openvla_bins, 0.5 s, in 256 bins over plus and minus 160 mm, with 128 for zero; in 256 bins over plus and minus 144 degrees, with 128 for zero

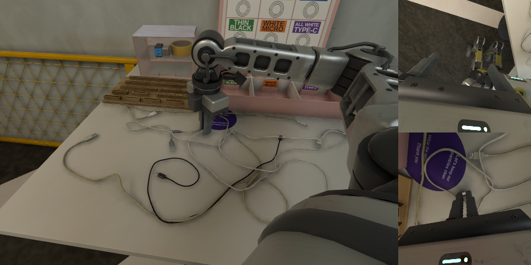R 18 -13 523, -1 74 67, 55 57 -62, 9. L -377 61 -142, 0 74 67, 77 -43 48, 110. Base. Head -40 42. Camera 363, 0 -74 -67

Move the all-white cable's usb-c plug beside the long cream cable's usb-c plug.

137 138 125 128 137 136 45 128 128 128 128 128 128 255 128 128 128 128 128
